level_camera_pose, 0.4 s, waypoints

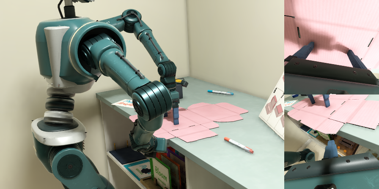R 21 566 1371, 32 50 81, 93 0 -36, 0. L 78 524 1592, 1 100 0, 32 0 -95, 110. Base. Camera 1338, -2 25 97, 100 8 0
R505642593532550581593500464000 L519631648501600500532500405110 B500500500

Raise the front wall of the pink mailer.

R498642610532550581593500464000 L519632648500600500532500405110
